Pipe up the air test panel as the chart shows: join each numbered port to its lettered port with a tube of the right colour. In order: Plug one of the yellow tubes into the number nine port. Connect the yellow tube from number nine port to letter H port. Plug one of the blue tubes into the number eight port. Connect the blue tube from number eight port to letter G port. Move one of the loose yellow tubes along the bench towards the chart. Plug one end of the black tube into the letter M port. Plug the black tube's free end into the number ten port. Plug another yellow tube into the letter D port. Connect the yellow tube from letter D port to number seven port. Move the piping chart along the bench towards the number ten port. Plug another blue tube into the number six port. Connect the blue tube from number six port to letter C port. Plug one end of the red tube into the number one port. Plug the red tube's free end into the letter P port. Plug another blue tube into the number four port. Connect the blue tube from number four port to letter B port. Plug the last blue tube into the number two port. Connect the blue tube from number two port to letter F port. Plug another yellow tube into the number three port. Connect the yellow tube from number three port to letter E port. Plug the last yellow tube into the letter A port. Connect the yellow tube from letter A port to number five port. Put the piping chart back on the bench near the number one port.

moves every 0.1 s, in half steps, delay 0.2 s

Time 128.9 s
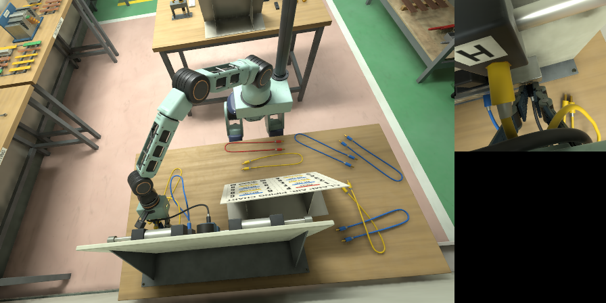C563 R411722273504590456400500492013e455624369

hold
R504500501
R503500503501498497500
R502498506
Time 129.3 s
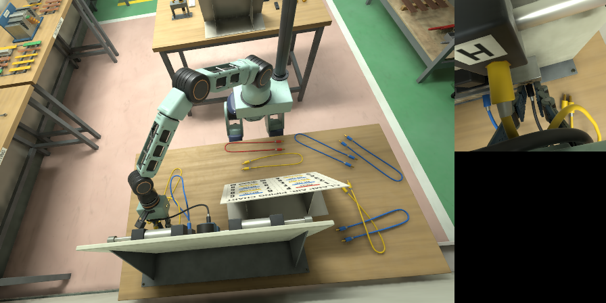C563 R410722273503590456400500492019e455624370

hold
R500500500500500500500
hold
hold
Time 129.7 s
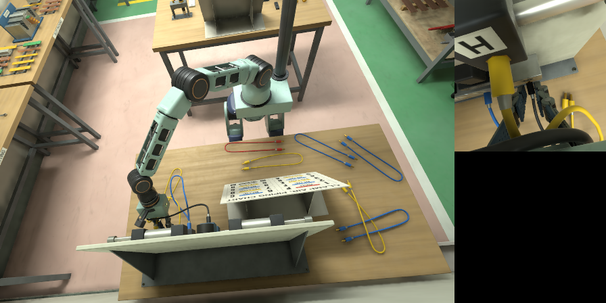C563 R411722274505590456400501492019e454624370

R502500499503500501481
hold
hold
R500500500500500500500
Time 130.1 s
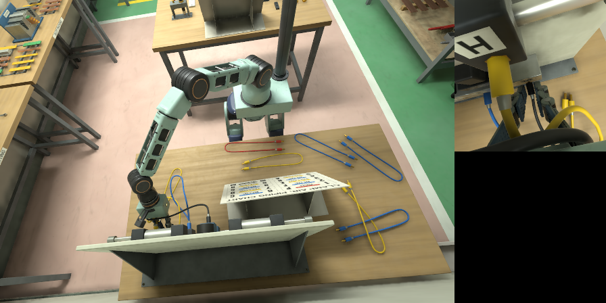C563 R411722274504590456400501492016e454624370

hold
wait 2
R501498497
R502498493503502501500
R502496482
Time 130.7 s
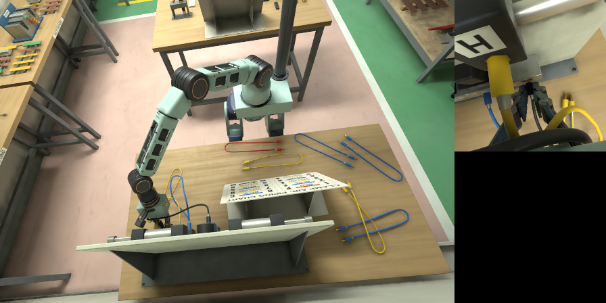C563 R411722274505589455400501492013e454624371

R502496474
R504496473
R504496480
R501498491
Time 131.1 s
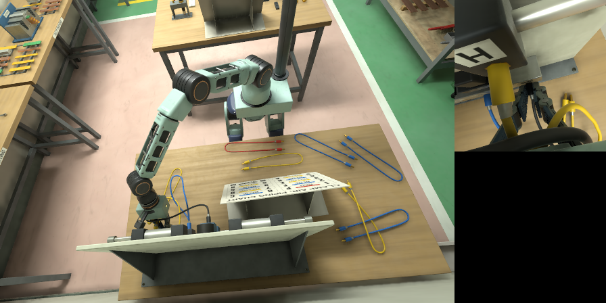C563 R411722273504590457400501492013e455625369

R500502500
R501502504
R501502504
hold
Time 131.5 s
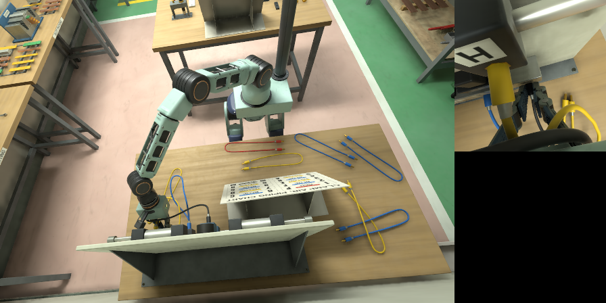C563 R411722273504590456400501493013e455624370

R501500504
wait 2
R502500499
R502498493
R502496482
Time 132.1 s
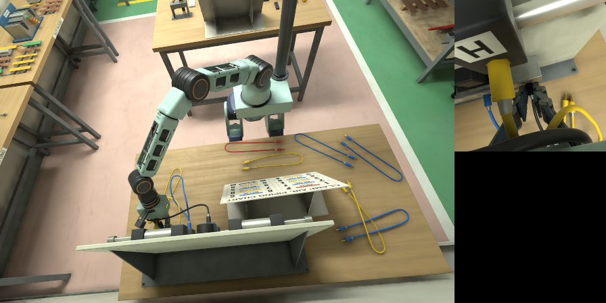C563 R411722273504589455400500493013e454624370

R504494473
R504494473
R502496476494502502500
R502498487
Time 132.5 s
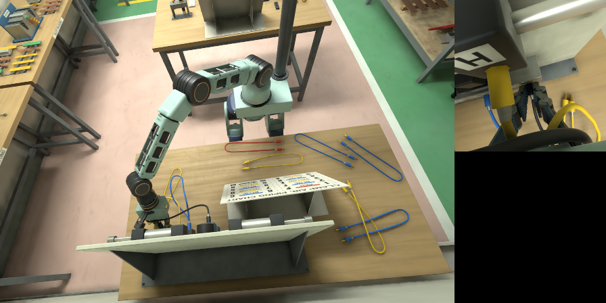C563 R411722273504591458400501493013e455626368

R501500497
R500502500
R500502500
hold
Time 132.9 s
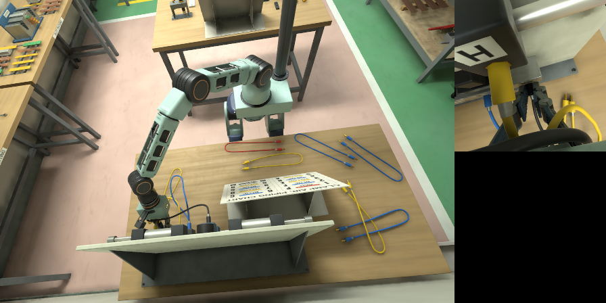C563 R411722273503590456400501493013e455624370

hold
R502500499502500499510
R500500500502500499506
hold
R500500500
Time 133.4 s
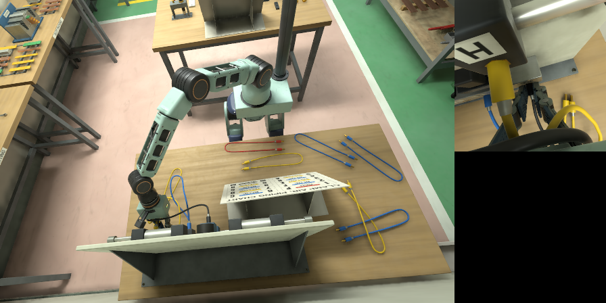C563 R411722273504589455400501493017e454624370

R500500500501500502500
R499500503
R499500504
hold
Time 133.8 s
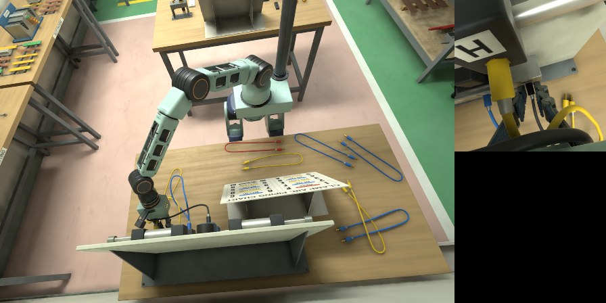C563 R411722273503589455400500493019e454624370

hold
hold
R500500500500500500481
hold
hold
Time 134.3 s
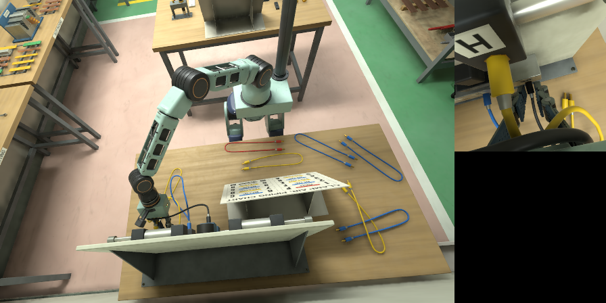C563 R411722274503589455400500493019e454623371

hold
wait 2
R501498497
R502498493
R502496487
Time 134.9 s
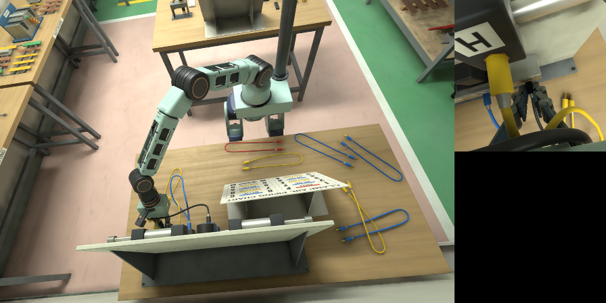C563 R411722274503589455400500493013e454623371

R504494475
R504492469
hold
R502496480
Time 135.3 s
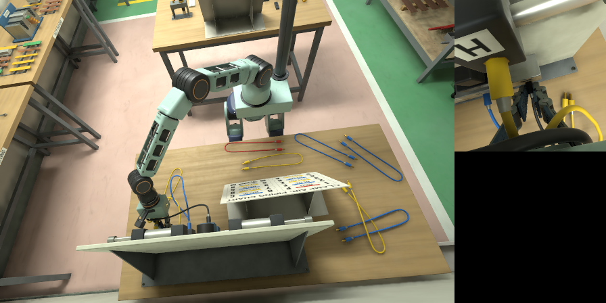C563 R411722274504590457400501493013e455625369

R501498496
R501500502
R501500502
R501500502
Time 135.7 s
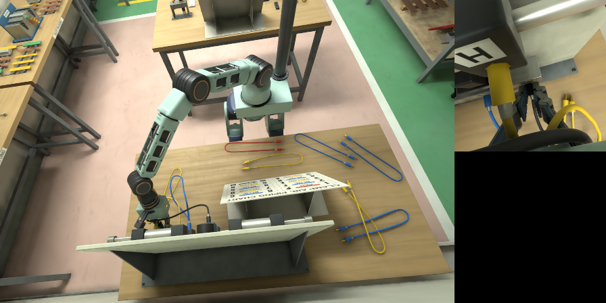C563 R411722273504590456400501493013e455624370

hold
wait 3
R501500504
R502500506
hold
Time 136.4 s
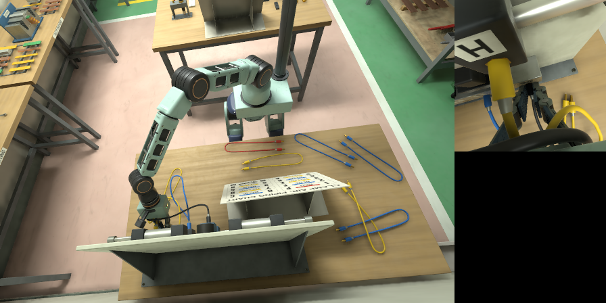C563 R411722273503589455400500493013e454624370

hold
R499500504504500499510
R499500504504500499509
R501498502
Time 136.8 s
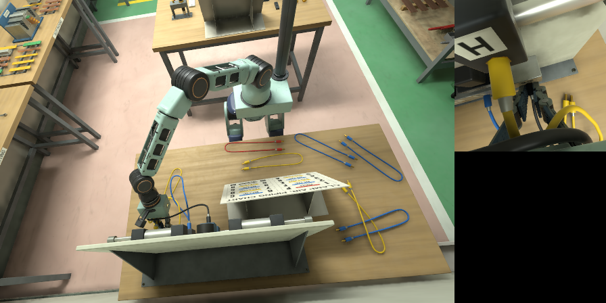C563 R411722273503589454400500494013e454623371

hold
R503492508503496501500
R503480522505490502500
R510466537508482497500
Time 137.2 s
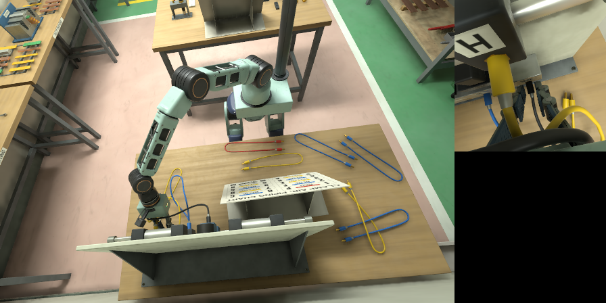C563 R411722274504589455400501493022e454623371

R522460545510474492500
R531458542508470487500
R539460533507468483500
R532452527504468482500
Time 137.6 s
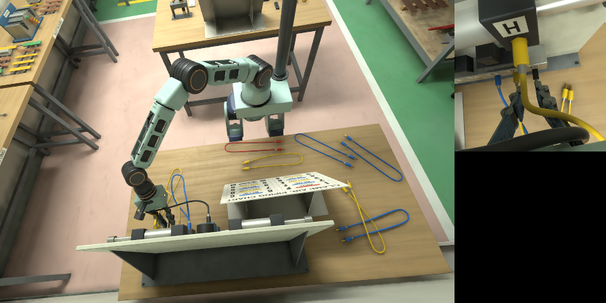C563 R414715282513591461402505479022e454619375

R525436519503466484500
R514416516501468491500
R505404513501474497500
R497396516499484503500
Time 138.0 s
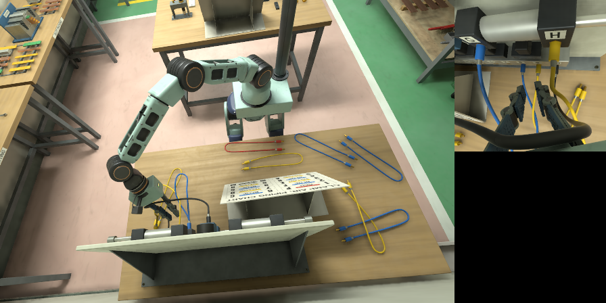C563 R420703288531590469411516457022e451620377

R492398520496496508500
R489400523493504511500
R488408525494510513500
R487420524494512513500
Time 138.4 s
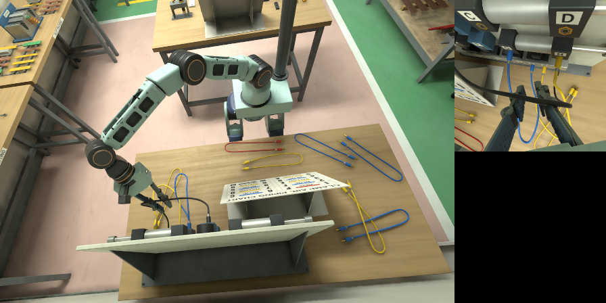C563 R419680292530590469415511449022e453615380

R488426521496512512500
R491438516495510510500
R492448513494506508500
hold
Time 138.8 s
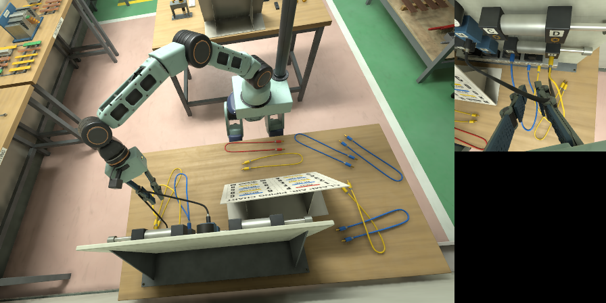C563 R418668295522591466410505456022e459605387

hold
hold
hold
hold
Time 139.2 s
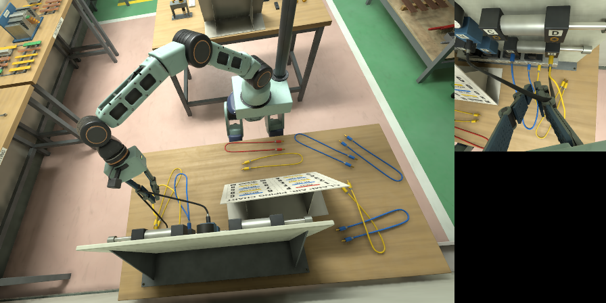C563 R418668296522592466410506457020e460604387

hold
hold
hold
hold
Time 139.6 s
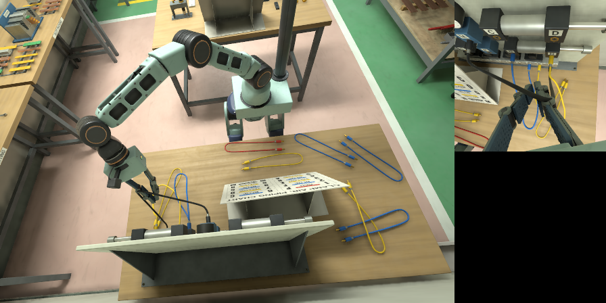C563 R418668296522591466410506456020e460604387

hold
R495484510500502517500
R498512511508502523500
R503534514515502526500
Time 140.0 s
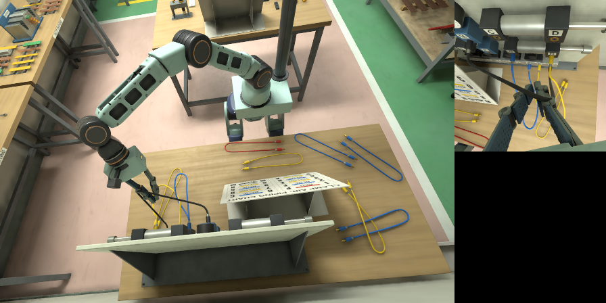C563 R418668296522592467410506457020e460604387

R506550517522502526500
R510554522527500523500
R510546528530500519500
R507534540532500519500
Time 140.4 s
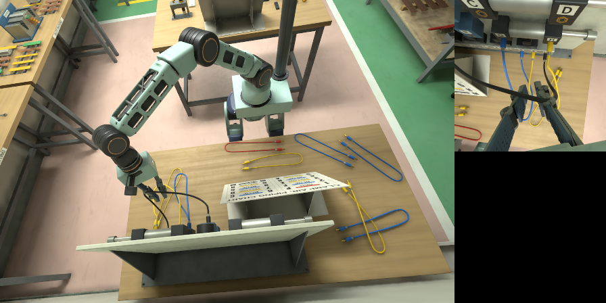C563 R419677299506598480410497457022e465602384

R507522552531500517500
R508516565529502516500
R505512570528500514500
R504506566523500511500
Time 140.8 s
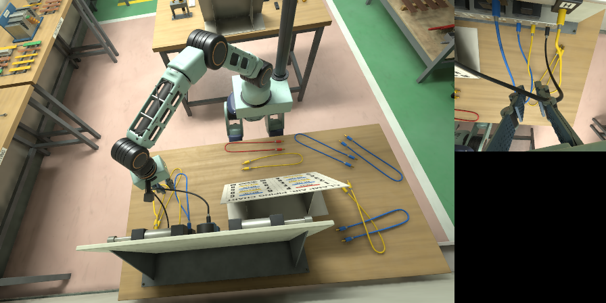C563 R420684309493600502410495456022e471602380

R504504554518500509500
R504502530512500504500
hold
hold
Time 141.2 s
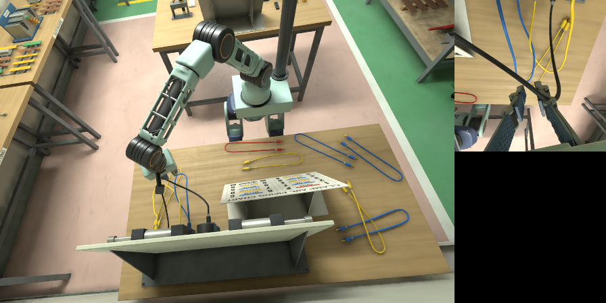C563 R421686321486597517411494456022e477598381

hold
R500498500
hold
R499500498
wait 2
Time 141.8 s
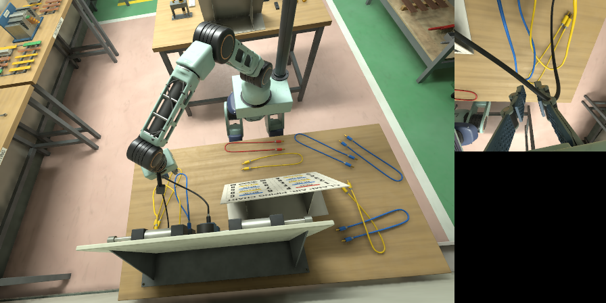C563 R421686322486597519410495456022e477598381

hold
R498512518499508498500
R494526538496516495500
R488530553493520492500
R485528560493522492500
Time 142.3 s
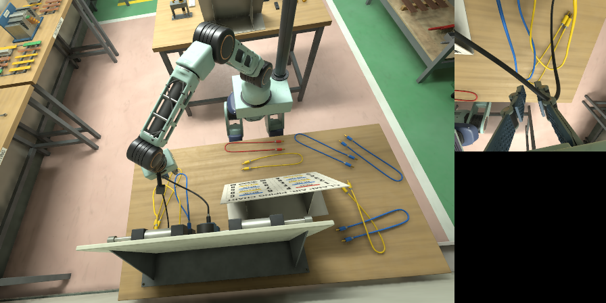C563 R421687323487597519409496458022e476598381

R483522556494522494500
R486512547492518494500
R493504528495510498500
hold
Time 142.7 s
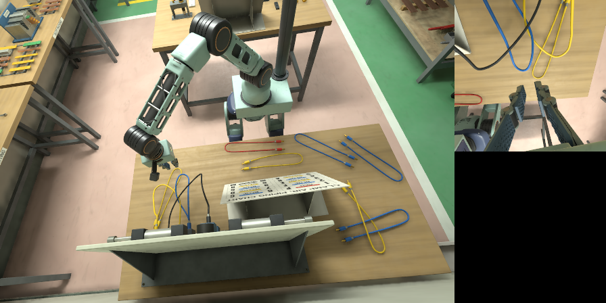C563 R418693335494599515404499473022e475595388

hold
hold
hold
hold
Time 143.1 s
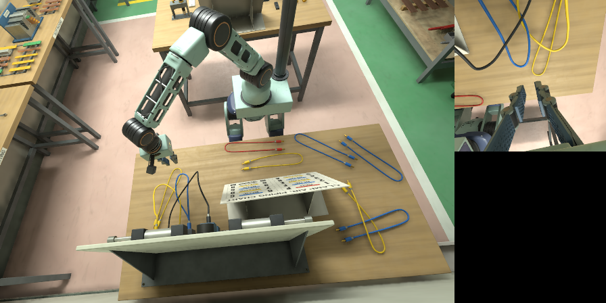C563 R417694338496599513403499477022e475594390

hold
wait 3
B500499500
B500494500
B500488500
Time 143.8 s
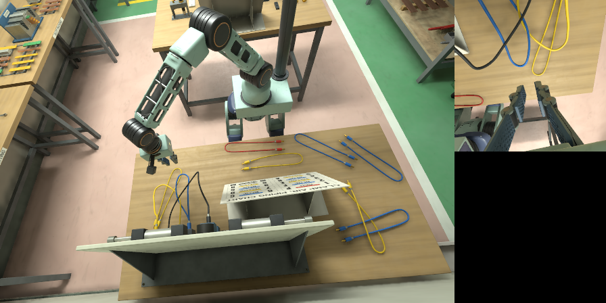C563 R417694338496599513403499477022e475594390

B500482500
B500477500
B500472500
B500469500
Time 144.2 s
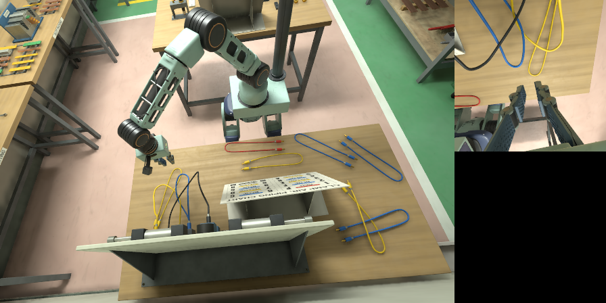C563 R412694338496599513403499477022e470594390

B500467500
R500500500 B500465500
B500465500
B500465500
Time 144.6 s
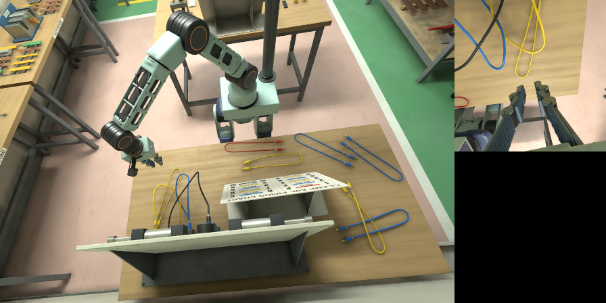C563 R399693337496599513403499477022e457594389

B500466500
B500469500
B500473500
B500477500
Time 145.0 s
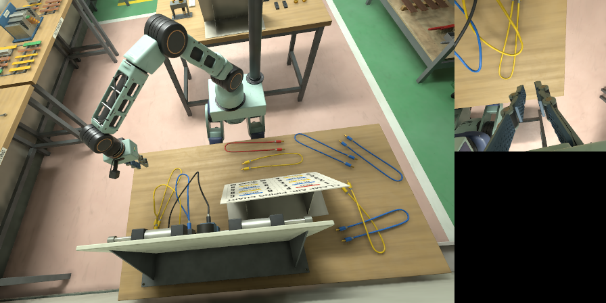C563 R384694336496599513403499477022e441594387

B500482500
B500487500
B500493500
hold
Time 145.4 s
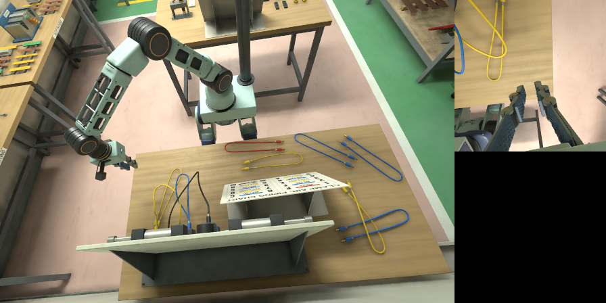C563 R373694335496599513403499477022e431594387

hold
R511498475494504496478
R520496449487508492500
R525496432483510482500
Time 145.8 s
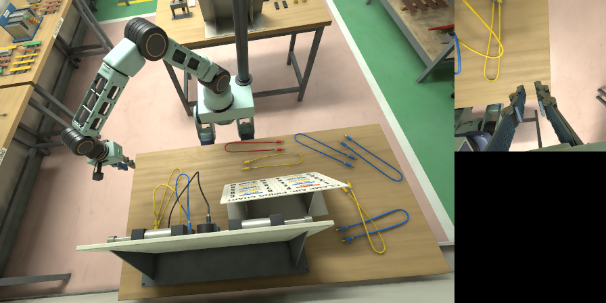C563 R372694335496599513403499477022e429594386

R530496426481512475500
R526500417481512470500
R526504409481510469500
R524512405481510469500
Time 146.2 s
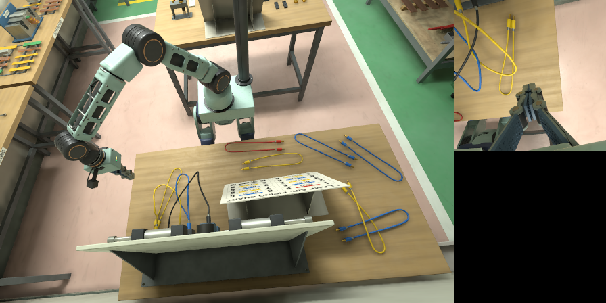C563 R377693321509600502402509484000e425597384

R523518407479508469500
R524530416479506469500
R524542422478508467500
R526546428479510469500
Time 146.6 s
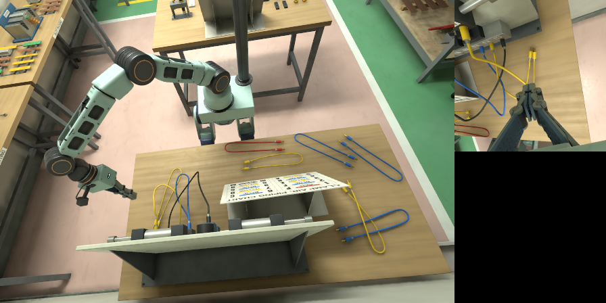C563 R382695301531594488405530488000e415609376

R527542431479512469500
R532534434480516471500
R534532438482518472500
R539534448487518475500
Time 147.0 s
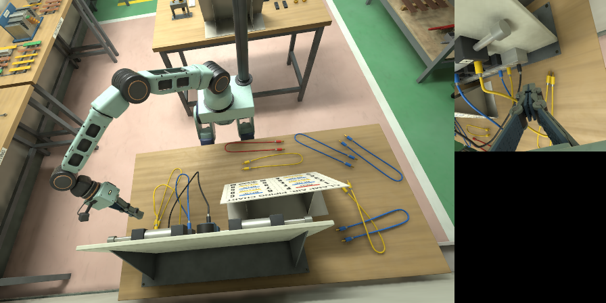C563 R388704285551581472414550488000e405623371

R542540462490516478500
R542538479493510486500
R535534492497506492500
R518520498
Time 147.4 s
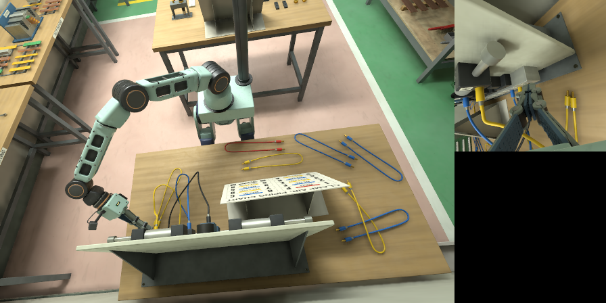C563 R396711274561567458424564493000e401631370

R506508500499500498500
hold
R501502502500500500500
R500500500
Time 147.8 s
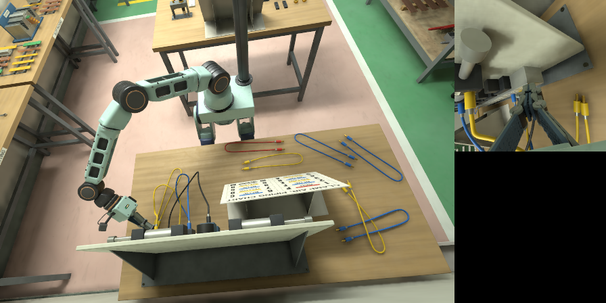C563 R401716273562564455426567493000e400632370

hold
hold
R498502501
hold
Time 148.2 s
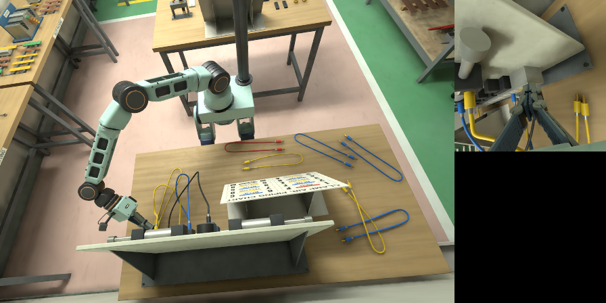C563 R401716273562564455426567493000e400632370

hold
hold
R500500500500500500526
hold
hold
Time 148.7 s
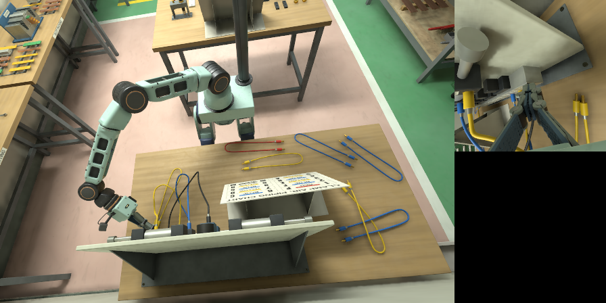C563 R401716273562564455426567493000e400632370

hold
hold
hold
R502502499
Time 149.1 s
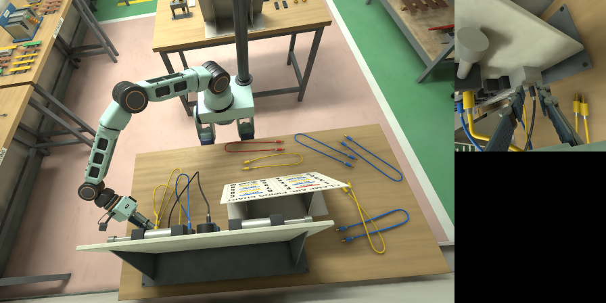C563 R401716273562564455426567493026e400632370

R511512501
R520522502498502501500
R524526502
R524526502
R522524501
